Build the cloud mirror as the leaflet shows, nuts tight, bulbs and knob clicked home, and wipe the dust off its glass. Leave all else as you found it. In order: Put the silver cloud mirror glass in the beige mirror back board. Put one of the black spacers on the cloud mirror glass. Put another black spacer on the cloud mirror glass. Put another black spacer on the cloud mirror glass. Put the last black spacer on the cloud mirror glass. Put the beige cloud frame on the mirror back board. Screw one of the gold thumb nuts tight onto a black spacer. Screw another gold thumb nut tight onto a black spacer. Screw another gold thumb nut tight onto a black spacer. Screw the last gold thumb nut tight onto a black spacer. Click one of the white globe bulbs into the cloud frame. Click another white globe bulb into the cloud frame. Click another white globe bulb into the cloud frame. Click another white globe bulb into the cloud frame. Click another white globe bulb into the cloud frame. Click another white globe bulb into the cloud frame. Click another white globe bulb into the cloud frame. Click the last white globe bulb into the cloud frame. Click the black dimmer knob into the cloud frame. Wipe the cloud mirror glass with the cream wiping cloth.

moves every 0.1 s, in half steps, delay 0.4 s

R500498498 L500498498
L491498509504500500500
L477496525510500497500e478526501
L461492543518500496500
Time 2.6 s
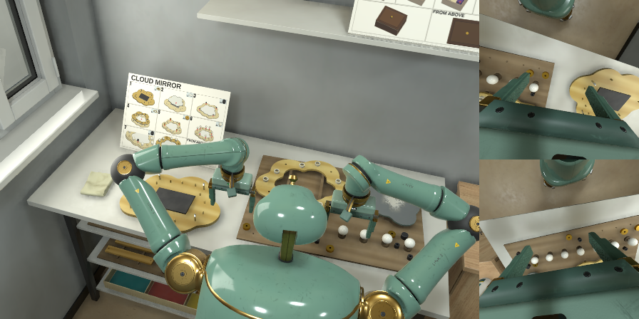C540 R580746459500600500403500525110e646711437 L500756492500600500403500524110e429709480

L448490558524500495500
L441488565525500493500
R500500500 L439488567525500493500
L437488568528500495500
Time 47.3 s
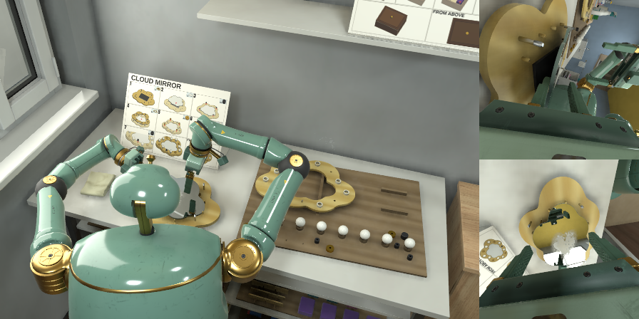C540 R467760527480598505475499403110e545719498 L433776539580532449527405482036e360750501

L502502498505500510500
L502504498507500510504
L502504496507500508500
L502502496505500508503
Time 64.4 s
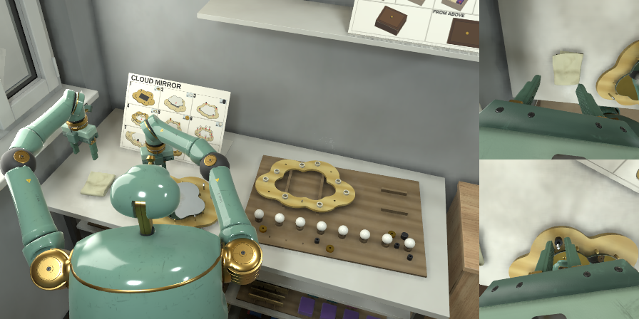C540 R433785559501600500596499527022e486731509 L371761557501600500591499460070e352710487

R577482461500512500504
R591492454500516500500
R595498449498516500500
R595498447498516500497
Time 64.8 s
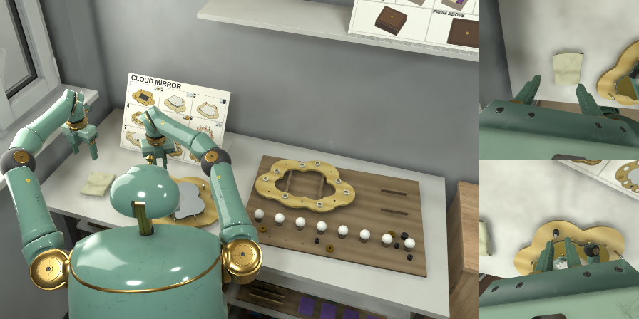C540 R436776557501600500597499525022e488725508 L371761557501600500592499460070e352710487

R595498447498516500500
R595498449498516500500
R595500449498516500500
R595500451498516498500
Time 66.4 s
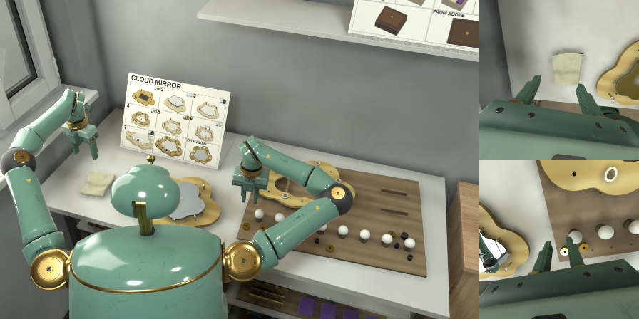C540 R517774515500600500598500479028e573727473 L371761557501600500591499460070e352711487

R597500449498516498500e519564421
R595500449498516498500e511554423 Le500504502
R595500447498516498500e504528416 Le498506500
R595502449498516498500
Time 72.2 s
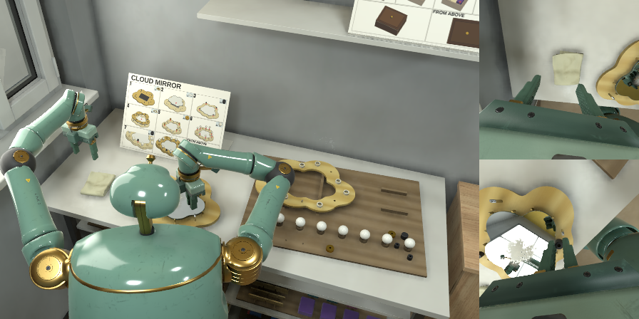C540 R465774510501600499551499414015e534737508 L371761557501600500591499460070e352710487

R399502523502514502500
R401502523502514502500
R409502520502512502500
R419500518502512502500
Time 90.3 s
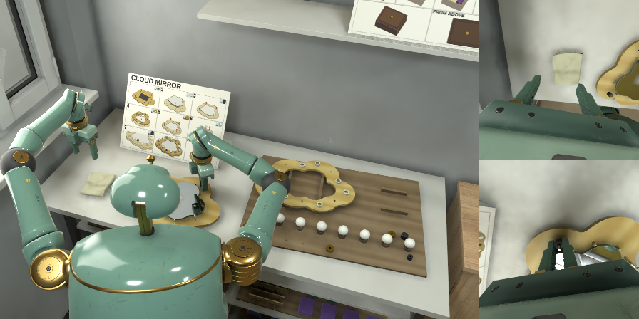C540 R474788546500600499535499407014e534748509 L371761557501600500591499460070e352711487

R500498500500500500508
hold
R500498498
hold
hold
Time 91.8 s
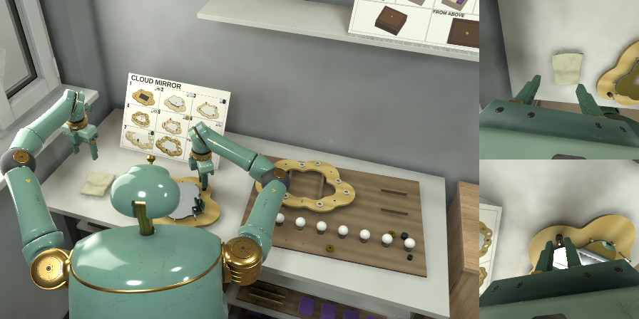C540 R474782546500600500536500407022e534744509 L371761557501600500591499460070e352711487

R593498455500484500500
R593500455498484500500
R593498455498484500504
R593498455500484498500
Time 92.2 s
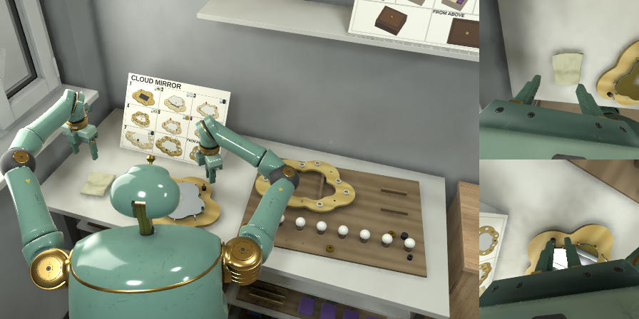C540 R484774542500600500540500409022e543739505 L371761557501600500591499460070e352711487

R595498455500484498497
R595498457498484500500
R595498457498484500500
R595498457498486498500
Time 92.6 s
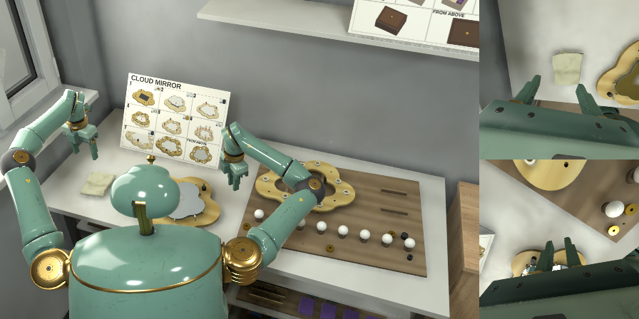C540 R506774531500600500552501415026e565740489 L371761557501600500591499460070e352711487

R595500457498486498500
R595500457500484498500
R595500457500484498505
R597500457500484498500
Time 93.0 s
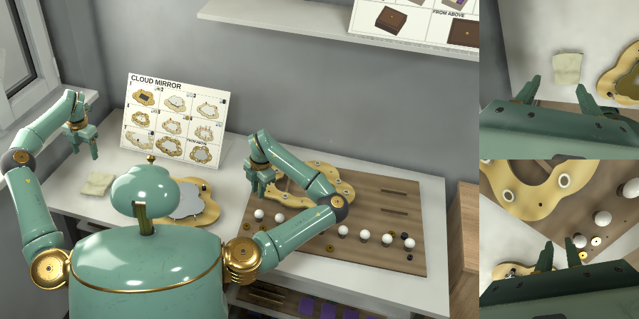C540 R524774523499600500561501421024e575740475 L371761557501600500591499460070e352711487

R597500457500484500496
R597500457498484500500
R593500457498484498500
R593500457500486498500
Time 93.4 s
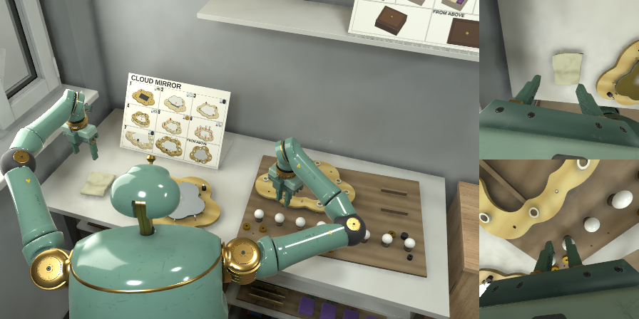C540 R545774514500600500570500428029e582743457 L371761557501600500591499460070e352711487

R595500457500486498500e500500438
R595500457500484498500e498484440
R595498455500484498500
R595498457500484498505e493468450
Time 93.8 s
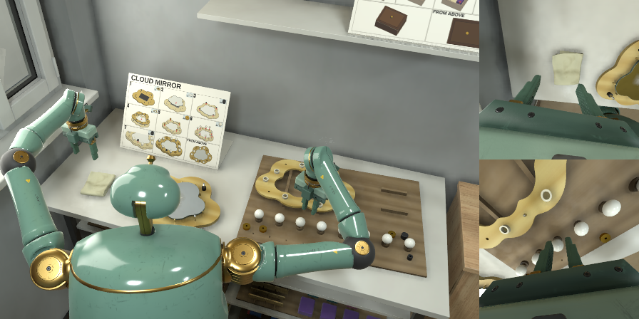C540 R566774505499600500578500438025e585747441 L371761557501600500591499460070e352711487

R595498459500484498500
R595498459500484498500
R595498457500486498500
R595500455500486498500
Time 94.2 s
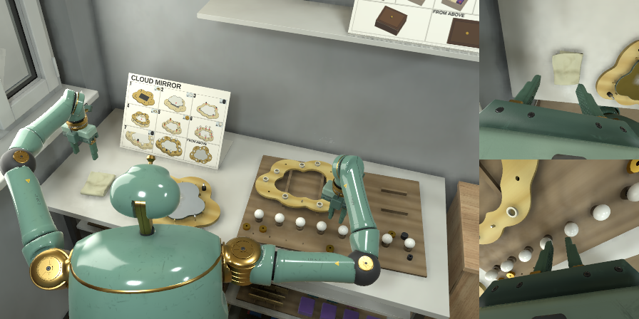C540 R589774494499600500586501448025e585743425 L371761557501600500592499460070e352711487

R595500457500484498500
R597500457500484498503e501490508
R597500457500484498500
R595500459500484498496
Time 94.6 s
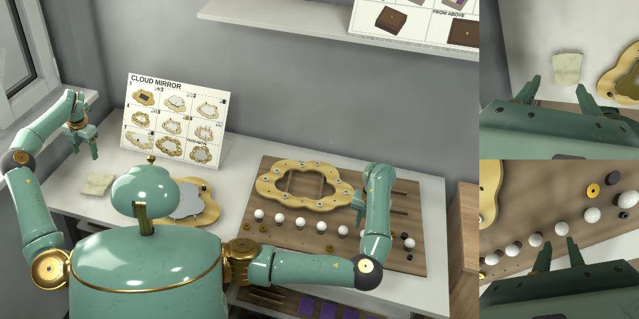C540 R607774487500600500590500457030e584740421 L371760557501600500591499460070e351711487

R580514464500488498500
R554536476500492498500
R529546486
R512546495500498498500
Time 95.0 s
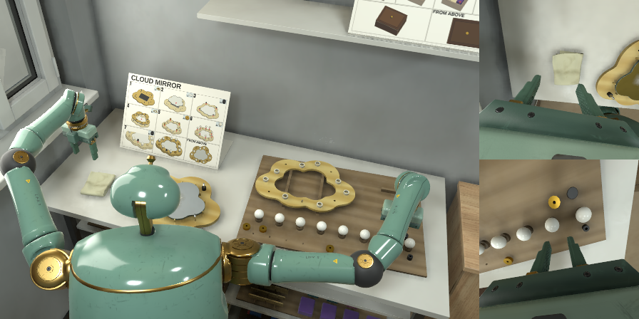C540 R628774477499600500595501469033e584737423 L371761557501600500591499460070e352711487

R502538498
R500530500
R500522498
R500518500e502514498
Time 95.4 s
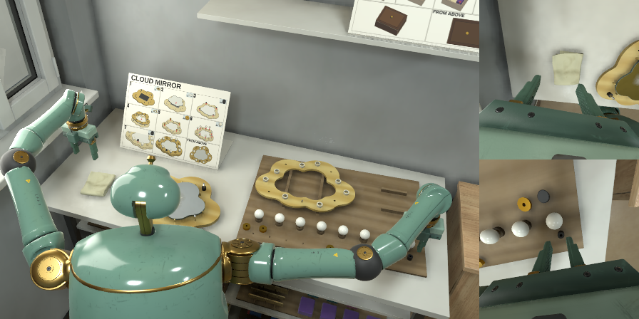C540 R640780472499600500597501475029e584738427 L371761557501600500591499460070e352711487

R500514498
R500508500
R500502498
hold
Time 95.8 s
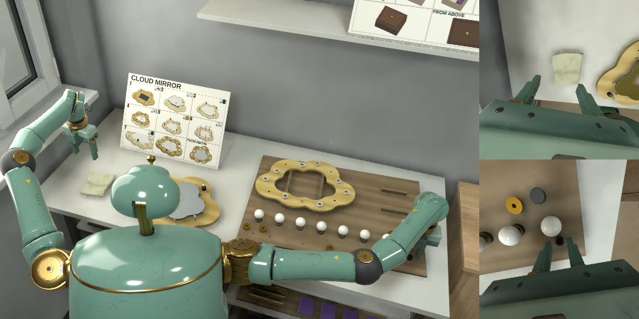C540 R640788472500600500597500476029e584740426 L371761557501600500591499460070e352711487

R500500498
hold
hold
hold
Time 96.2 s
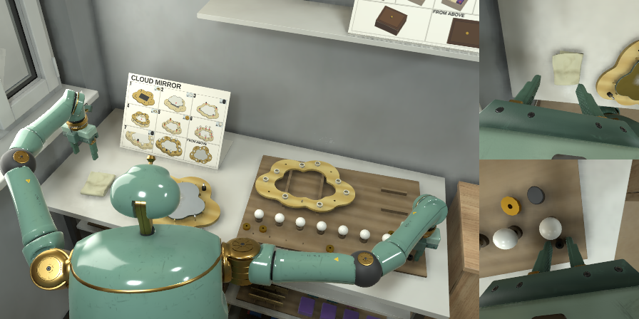C540 R640790472500600500597500475029e585742426 L371761557501600500592499460070e352711487

R500498500500500500472
hold
hold
hold
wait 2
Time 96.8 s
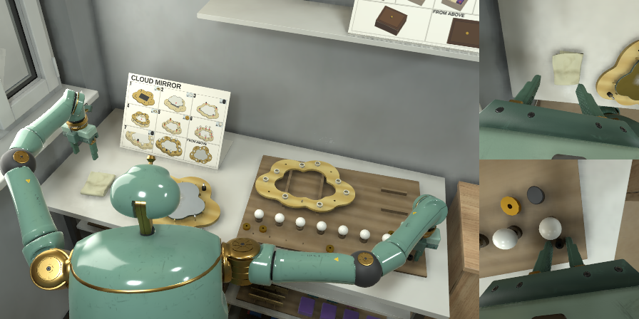C540 R640790472500600500597500475014e585742426 L371761557501600500591499460070e352711487

hold
hold
R500494498
R500488498
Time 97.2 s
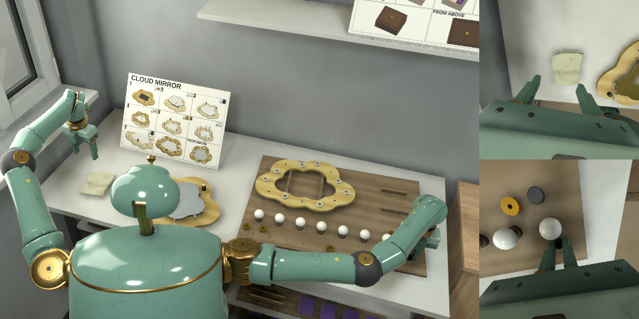C540 R640790472500600500597500475014e585742426 L371761557501600500591499460070e352711487

R500480498
R500470498
R500458498
R498450500
R480448503500498500500
R457452509500494500500
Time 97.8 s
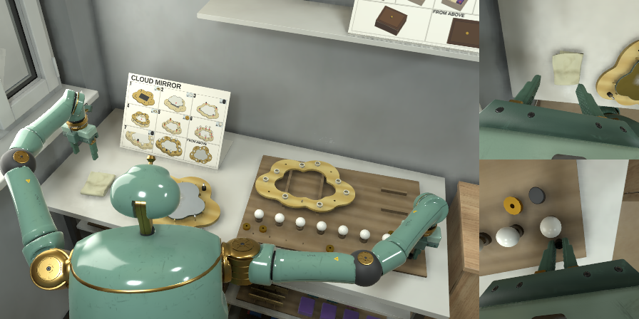C540 R640787472500600500597500475014e585741426 L371761557501600500591499460070e352711487

R431468515500488500500e493494460
R409488518500486502500
R399500519500486502500
R397502519500486502500e494510466
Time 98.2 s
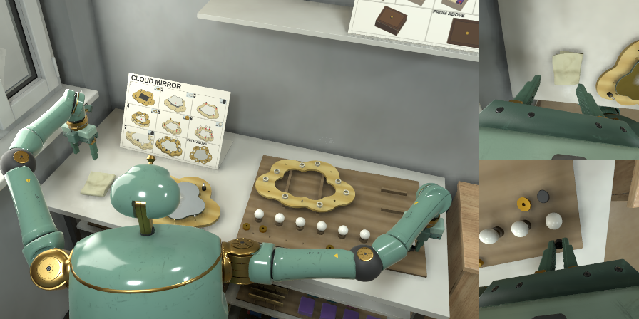C540 R639777472500600500597500476014e584737426 L371761557501600500592499460070e352711487

R397502519500486502500
R399502521500486504500
R399500521498484504500e500512498
R399498521500484502500
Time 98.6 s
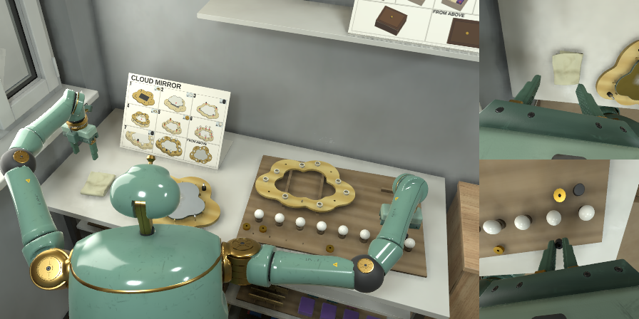C540 R621773476502600500599499485014e582736417 L371761557501600500591499460070e352711487

R397500521500486502500
R397500519500486502500e507514520
R395500519500484502500
R395500519500484502500
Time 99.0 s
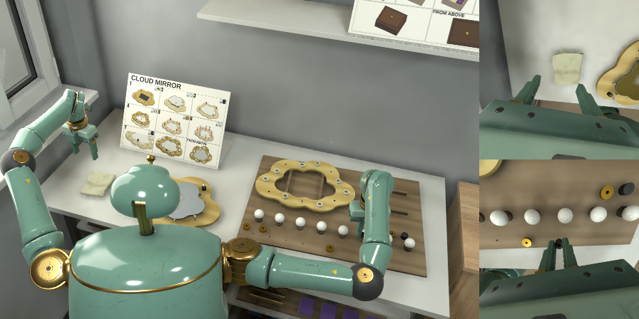C540 R599773481501600500600499496014e582738413 L371761557501600500592499460070e352711487

R397502521500486502500
R397502521500486502500e510516563
R397500521500484504500
R397500523500484504500
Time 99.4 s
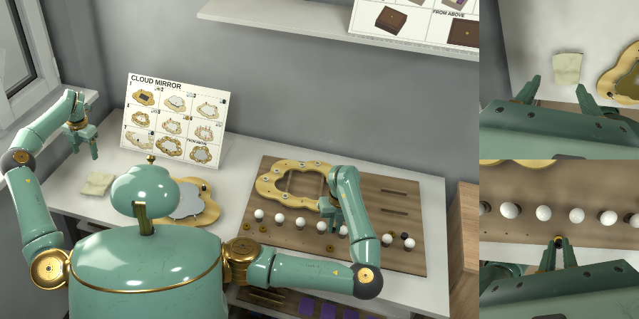C540 R577773485502600500600498508014e583741417 L371760557501600500591499460070e352711487

R397500521500486502500
R397498521500486502500
R397498521500484502500
R397498521500484502500e474502614
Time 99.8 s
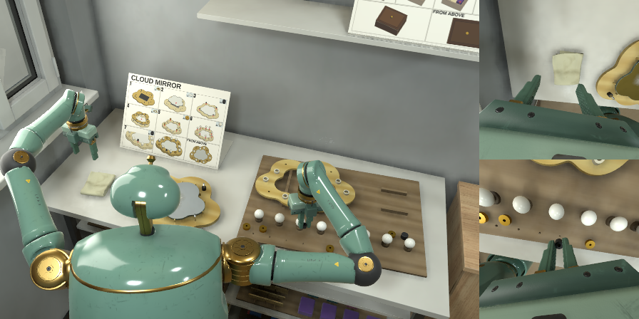C540 R554774490501600500598499519014e585744429 L371761557501600500591499460070e352711487

R399498521500486502500
R399498519500486502500
R397500519500484502500
R395500521500484502500
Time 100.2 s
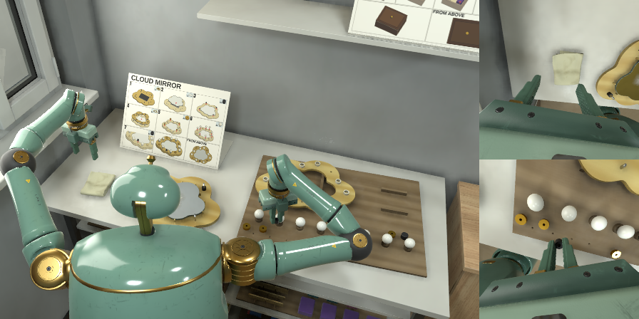C540 R530774496501600500595499531014e582745458 L371761557501600500591499460070e352711487

R397498521500486502500
R397498519500486502500
R397500521500484500500
R399500521500484500500
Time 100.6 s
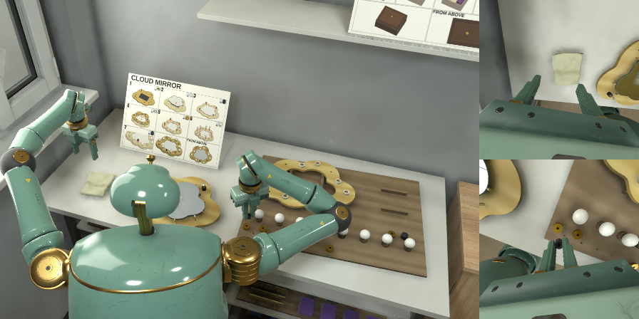C540 R511774499501600500592499540014e573746477 L371761557501600500591499460070e352710487

R403500519502486502500
R413500516502488502500
R437504512500492502500
R460506507500494502500
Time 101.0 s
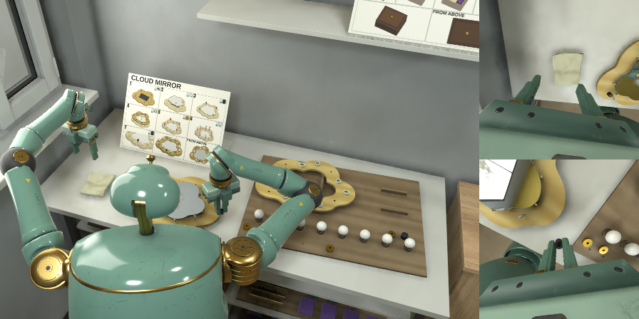C540 R489774504501600499587499550014e555746498 L371761557501600500591499460070e352710487

R482506503
R494502500
hold
hold
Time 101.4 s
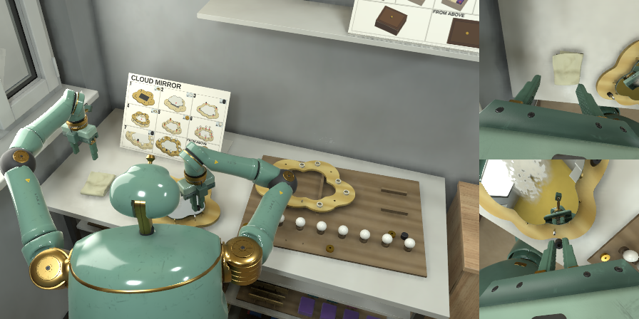C540 R470775508501600499582500558014e537745508 L371761557501600500591499460070e352710487

hold
R502504498
R504512496
R504516496
R502516498
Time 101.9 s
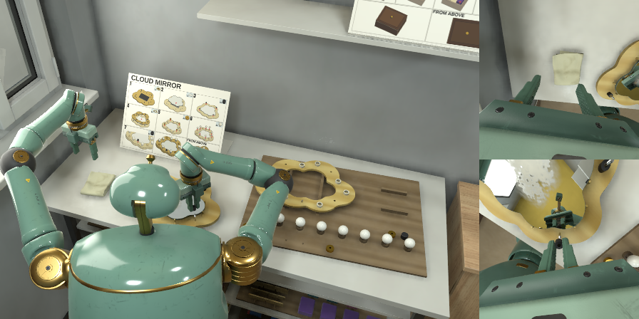C540 R468775508500600499581500558014e536745508 L371761557501600500591499460070e352710487

R500512500
R500510500
R500508498
R500508498
